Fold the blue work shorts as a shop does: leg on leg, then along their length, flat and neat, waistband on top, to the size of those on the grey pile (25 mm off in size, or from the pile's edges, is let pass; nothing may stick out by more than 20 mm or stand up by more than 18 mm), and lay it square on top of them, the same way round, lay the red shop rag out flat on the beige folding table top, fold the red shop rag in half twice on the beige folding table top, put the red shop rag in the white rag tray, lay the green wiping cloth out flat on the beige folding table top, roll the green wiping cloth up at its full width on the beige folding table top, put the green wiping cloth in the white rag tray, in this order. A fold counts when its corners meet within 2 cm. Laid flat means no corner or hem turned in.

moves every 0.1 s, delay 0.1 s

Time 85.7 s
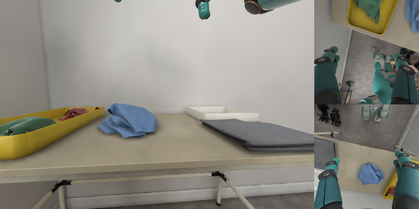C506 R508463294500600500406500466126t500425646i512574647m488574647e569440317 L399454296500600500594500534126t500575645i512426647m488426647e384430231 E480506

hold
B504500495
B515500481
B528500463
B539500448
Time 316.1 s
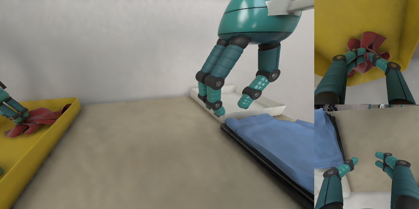C529 R531522292501600500402501480040t500471646i512528647m488528646e603476289 L379557330489595529402484514003t500510646i512490647m488488647e385460250 E489529

L500498500t500494500i500506500m500506500
L501486499t500498499i500508499m500507499e500488498
L502475498i500509499m500508499
L502470497i500505498m500509499
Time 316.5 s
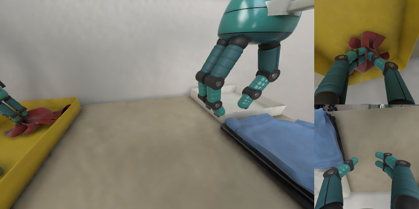C529 R530522292501600500402501480040t500471646i512528647m488528646e603476289 L379554329489595529402484514001t500509647i512491649m488491648e385457250 E489529

L501475497t500494498i500506497m500504498
L500485498t500482492i500514493m500511494
Lt500472485i500522488m500519489
Lt500467479i500528484m500525486
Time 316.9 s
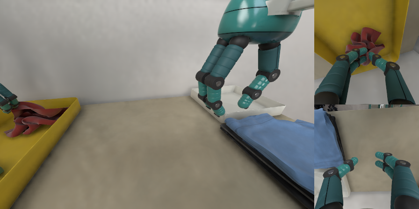C529 R531522292501600500402501480040t500471646i512528647m488528646e603476289 L380544328489595529402484514000t500510647i512493648m488493648e383451246 E489529

Lm500524486
hold
hold
hold
L500491500500502501500
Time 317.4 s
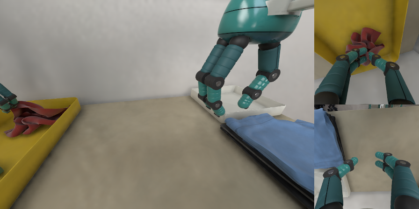C529 R531522292501600500402501480040t500471646i512528647m488528646e603476289 L380544328489595529402484514000t500510647i512493648m488494647e383451246 E489529

L499481500500505502500
L499470500501507503500e498483491
L499465500501508504500
L500459500501509504500
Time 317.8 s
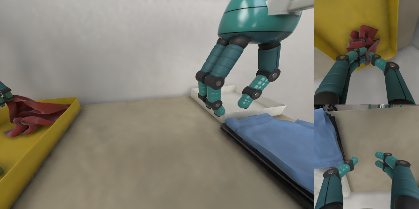C529 R530522292501600500402501480040t500471646i512528647m488528646e603476289 L379536328488595530404481520000t500510647i512493648m488494647e383447244 E489529

L501456500501510505500
L503456501501510505500e500481488
L504457502501510505500
L504458502501511505500
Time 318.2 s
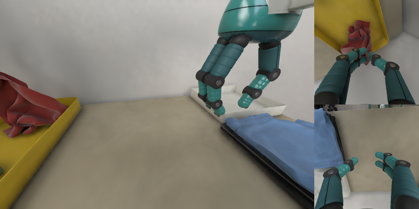C529 R530522292501600500402501480040t500471646i512528647m488528646e603476289 L380517329486593534409474534000t500510647i512493648m488494647e382439238 E489529

L503458501502511505500e501485488
L504457500502511505500
L506456499502511505500
L508456498501511504500i500527485
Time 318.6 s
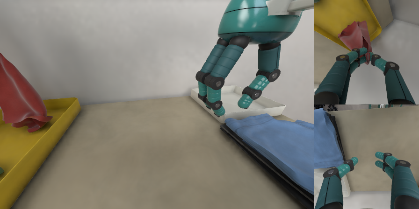C529 R533519294501600501402501479040t500471646i512528647m488528646e606473291 L384495330485591539418466547000t500509646i512493648m488495647e385430233 E489529

L511450498501512504500e504484491
L516447496501513504500
L519449495501513505500
L521456494502512504500
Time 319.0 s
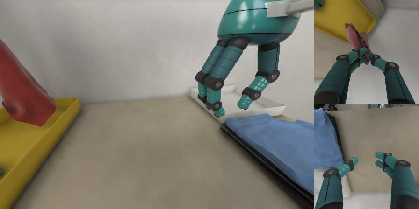C529 R533520294501600500402501479040t500471646i512528647m488528646e606473291 L389474329487589543431460560000t500508646i512494648m488495647e386423229 E489529

L523465494502512504500
L523477494501512504500e504490495
L524486494500511503500
L526493495500509502500
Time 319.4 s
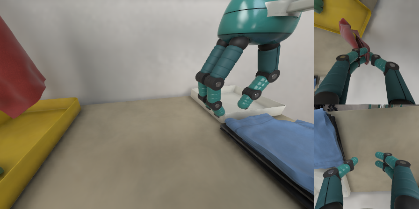C529 R533520294501600500402501479040t500471646i512528647m488528646e606473291 L399458326489587548446454571000t500508646i512494648m488495647e387419226 E489529

L528497495500508501500
L531501496499507500500
L534501497499507499500t500472482i500517490e507494503
L537501499499507499500i500513492
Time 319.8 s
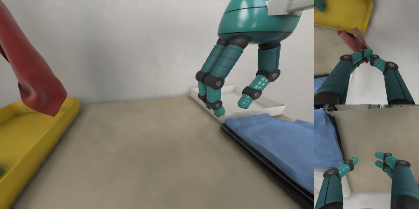C529 R530522292501600500402501480040t500471646i512528647m488528646e603476289 L409459323494587549457454578000t500505645i512506643m488494647e386420226 E489529

L541500499499507500500
L544501499499507500500
L546502498500507499500e514491511
L549502499500507499500
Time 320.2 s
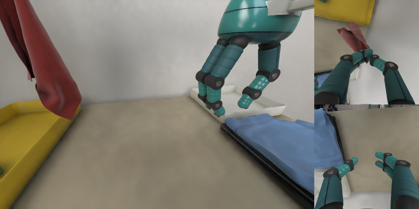C529 R531522292501600500402501480040t500471646i512528647m488528646e603476289 L427459322499588548466455582000t500505645i512506643m488493647e391417230 E489529

L551502499499507500500
L551503500499506500500e523491517
L548503500499506500500
L539502500500505499500
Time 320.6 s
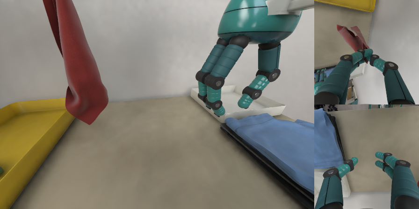C529 R531522292501600500402501480040t500471646i512528647m488528646e603475289 L450460322504588547474456586000t500505645i512506643m488493647e399413237 E489529

L528505500500503499500
L515501500500502500500
hold
hold
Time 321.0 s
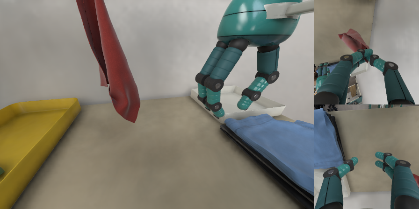C529 R533520294501600500402501479040t500471646i512528647m488528646e606473291 L465459323506589546478456587000t500505645i512506643m488493647e409409242 E489529

hold
hold
hold
E504497
